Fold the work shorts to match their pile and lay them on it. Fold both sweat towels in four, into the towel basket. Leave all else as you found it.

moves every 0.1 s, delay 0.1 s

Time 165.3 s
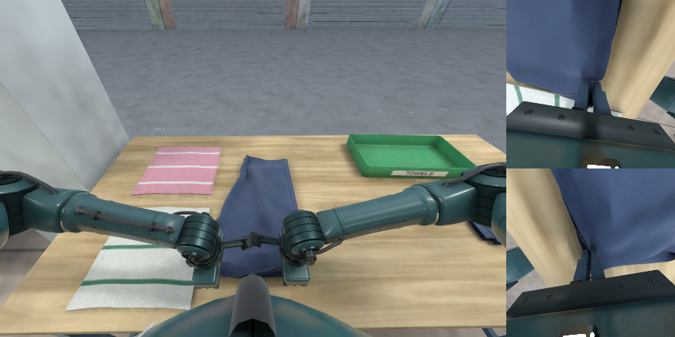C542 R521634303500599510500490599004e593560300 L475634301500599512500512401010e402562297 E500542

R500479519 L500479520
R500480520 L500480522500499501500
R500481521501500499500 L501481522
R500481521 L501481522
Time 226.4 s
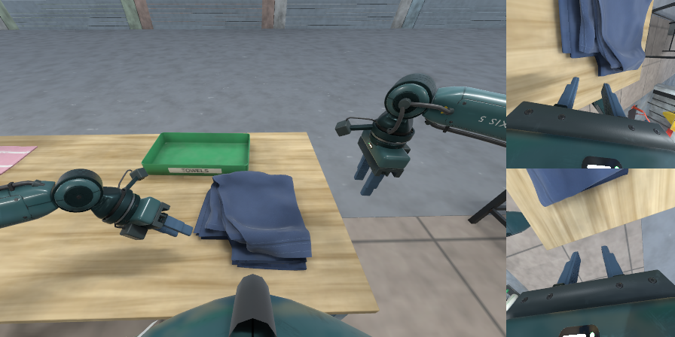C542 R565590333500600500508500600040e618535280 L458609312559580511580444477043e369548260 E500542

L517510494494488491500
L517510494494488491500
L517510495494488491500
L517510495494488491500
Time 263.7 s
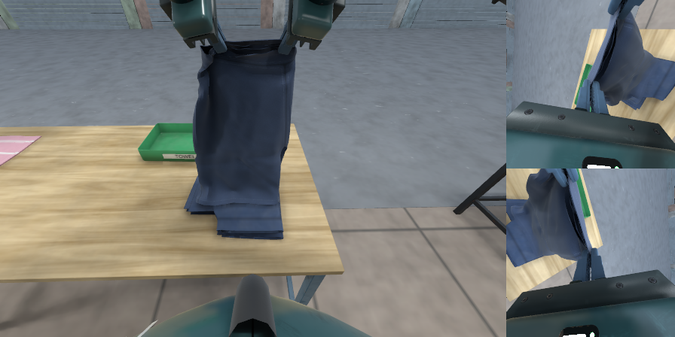C542 R514521359481568570507430571004e591506294 L482521359519569570508570429005e407508295 E500542

R500486471 L500486472
R501490471 L500490471
R501492470 L500491470
R501493469 L500493469
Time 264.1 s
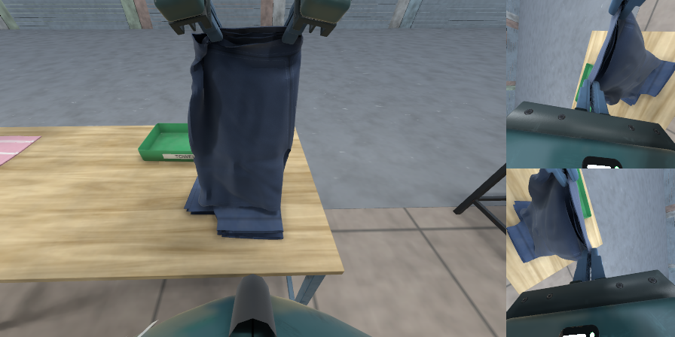C542 R514515348481568571507429570004e593501290 L482515347518567572509572431005e405504291 E500542

R500494468 L500493468e496490490
R501494469 L500494468e496489490
R501494469 L500494469e497490490
R501494470 L499494470
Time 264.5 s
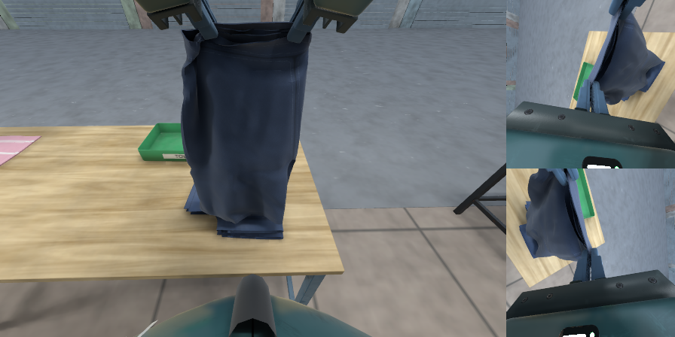C542 R514512334481568571507429570004e595498286 L483512334518567572509572431005e403500288 E500542

R501495475 L499495475
R500496482 L500496482
R500498491 L500498491
R500500497501501500500
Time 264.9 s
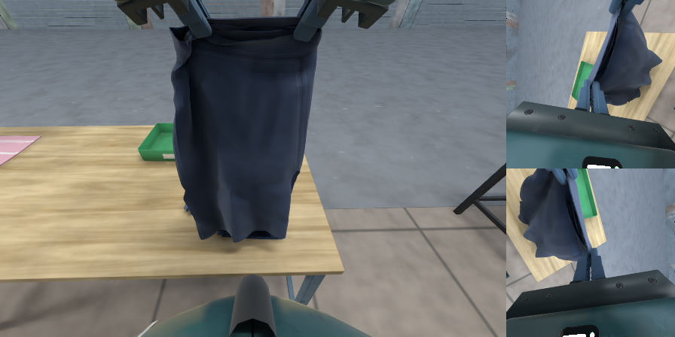C542 R514510324481568571507429570004e596496284 L483510324518567572509572431005e402497285 E500542

hold
hold
hold
hold
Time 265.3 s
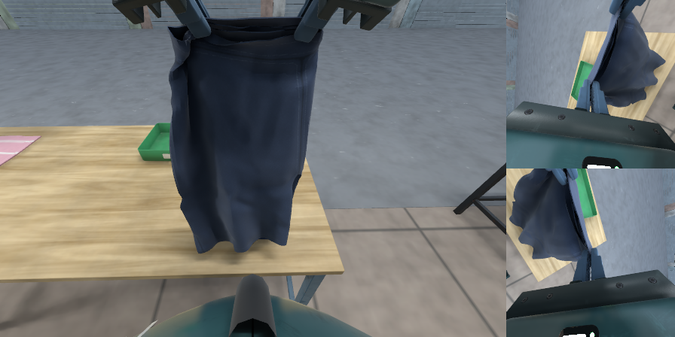C542 R514510323481567572508428569004e596495283 L483510323518567572509571431005e402497284 E500542

hold
hold
hold
hold
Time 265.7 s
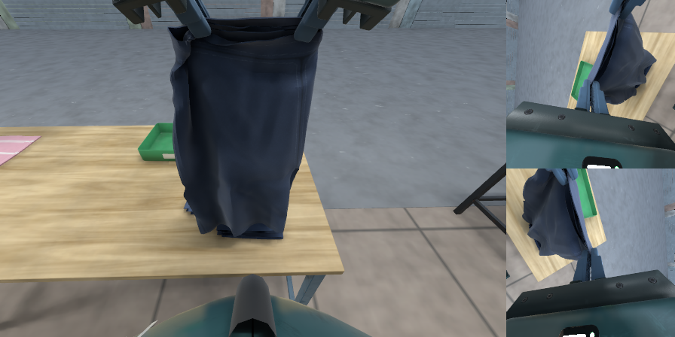C542 R514510323481567572508428569004e596495283 L483510323518567572509571431005e402497284 E500542

hold
hold
hold
hold
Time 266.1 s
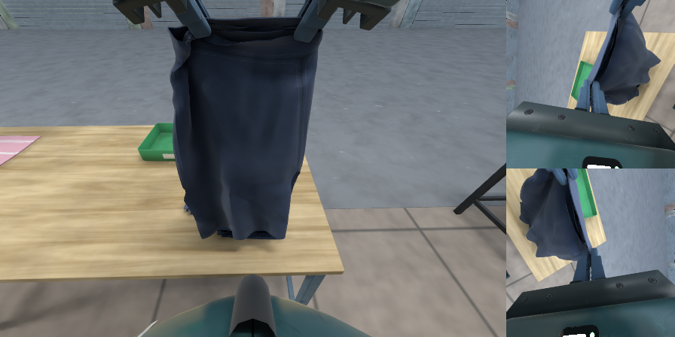C542 R514510323481567572508428569004e596495283 L483510323518567572509571431005e402497285 E500542

hold
hold
hold
hold
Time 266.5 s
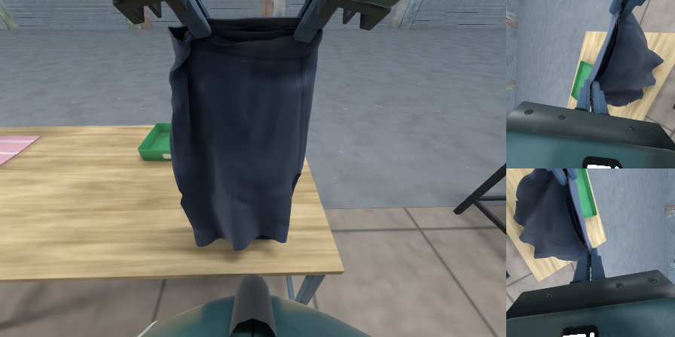C542 R514510323481567572508428569004e596495283 L483510323518567572509571431005e402497284 E500542

hold
hold
hold
hold
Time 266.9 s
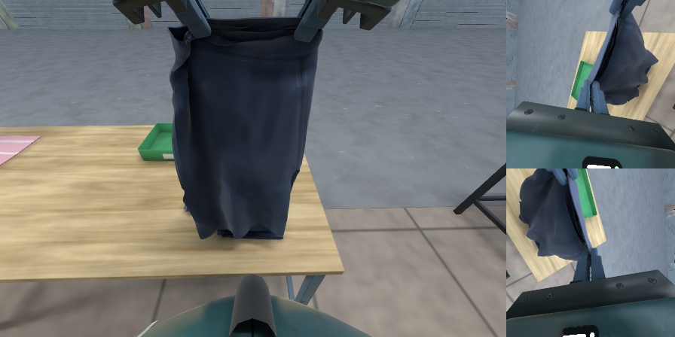C542 R514510323481567572508428569004e596495283 L483510323518567572509571431005e402497284 E500542

hold
hold
hold
hold
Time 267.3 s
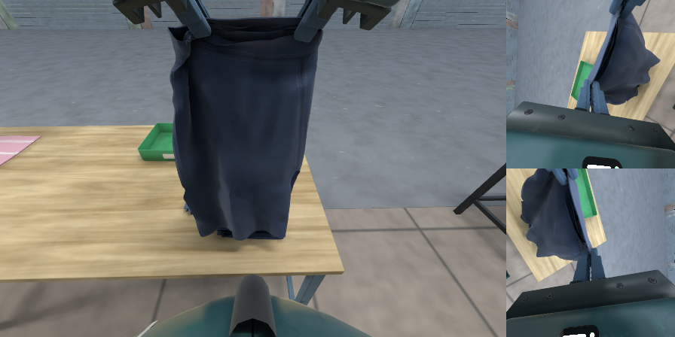C542 R514510323481567572508428569004e596495283 L483510323518567572509571431005e402497284 E500542

hold
hold
hold
hold
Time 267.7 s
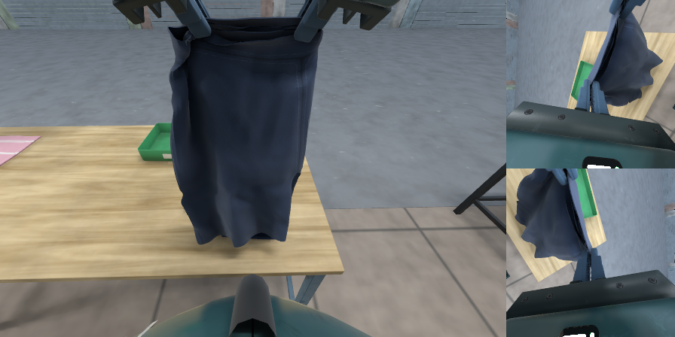C542 R514510323481567572508428569004e596495283 L483510323518567572509571431005e402497284 E500542

hold
hold
hold
hold
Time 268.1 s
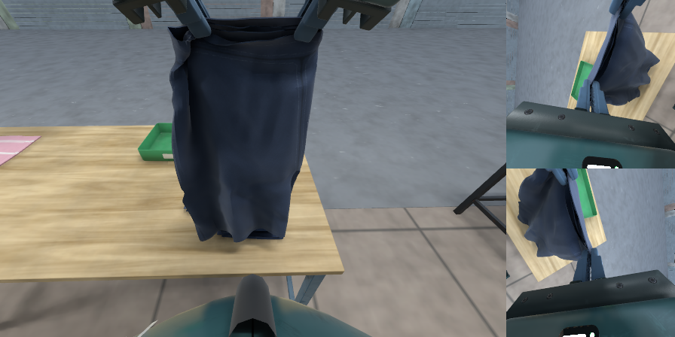C542 R514510323481567572508428569004e596495283 L483510323518567572509571431005e402497284 E500542

hold
hold
hold
hold
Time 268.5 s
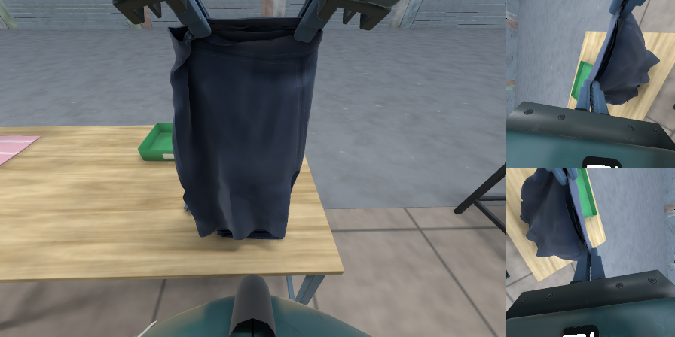C542 R514510323481567572508428569004e596495283 L483510323518567572509571431005e402497284 E500542

hold
hold
hold
hold
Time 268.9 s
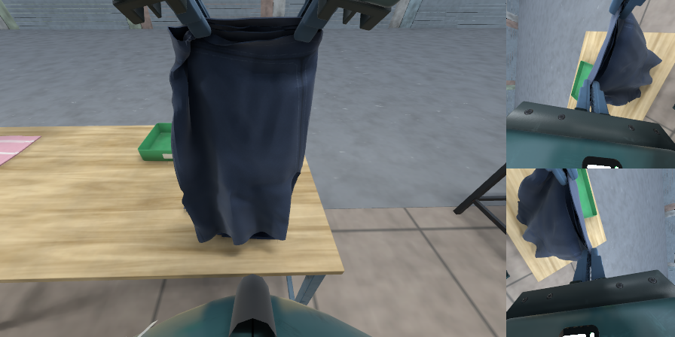C542 R514510323481567572508428569004e596495283 L483510323518567572509571431005e402497284 E500542

hold
hold
hold
hold
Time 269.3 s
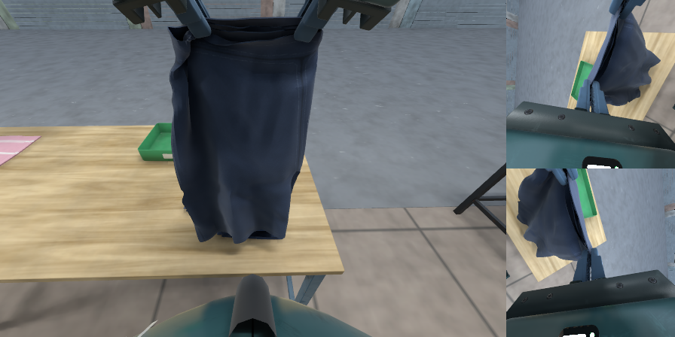C542 R514510323481567572508428569004e596495283 L483510323518567572509571431005e402497284 E500542

hold
hold
hold
hold
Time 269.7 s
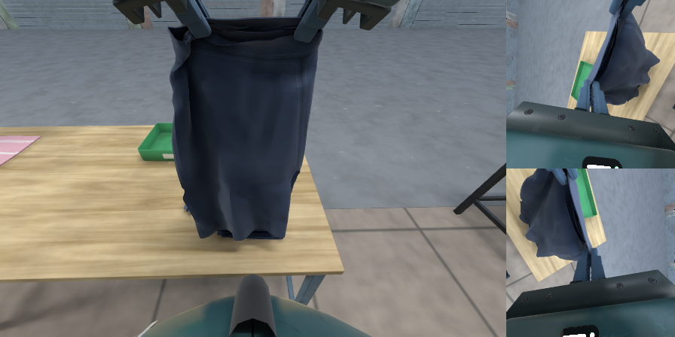C542 R514510323481567572508428569004e596495283 L483510323518567572509571431005e402497284 E500542

hold
hold
hold
hold
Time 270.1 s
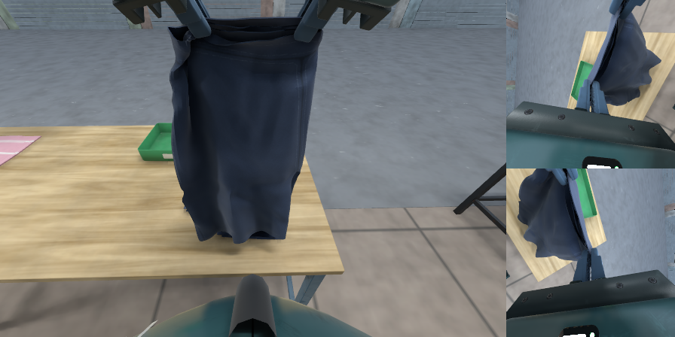C542 R514510323481567572508428569004e596495283 L483510323518567572509571431005e402497284 E500542

hold
hold
hold
hold
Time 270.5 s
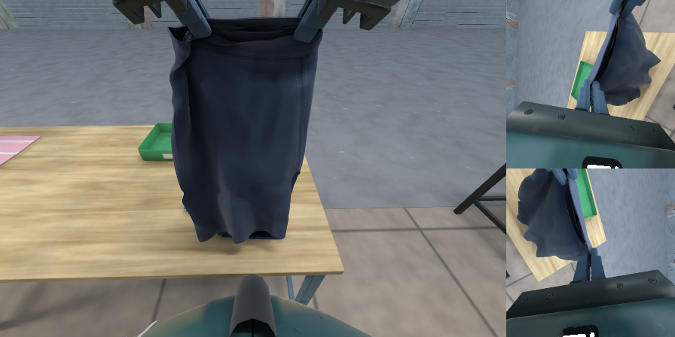C542 R514510323481567572508428569004e596495283 L483510323518567572509571431005e402497284 E500542

hold
hold
hold
hold
hold
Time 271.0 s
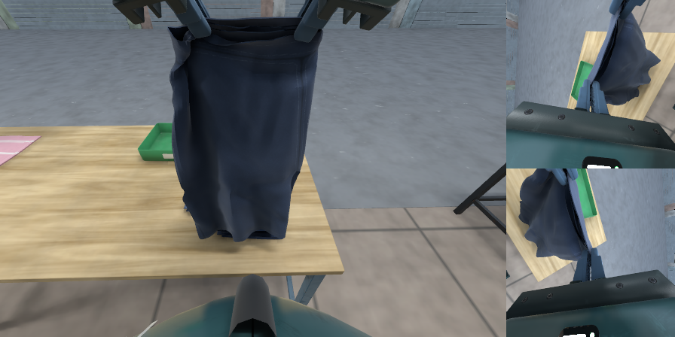C542 R514510323481567572508428569004e596495283 L483510323518567572509571431005e402497284 E500542

hold
hold
hold
hold
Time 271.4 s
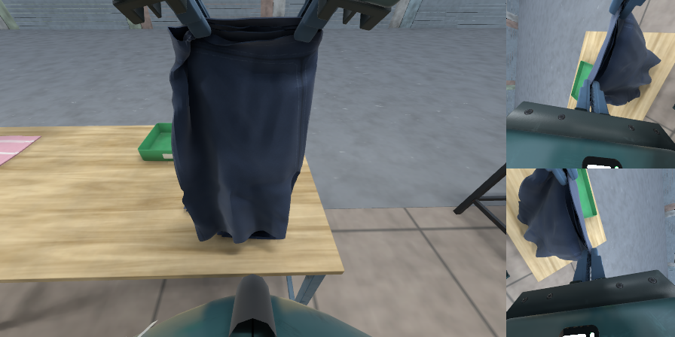C542 R514510323481567572508428569004e596495283 L483510323518567572509571431005e402497284 E500542

hold
hold
hold
hold
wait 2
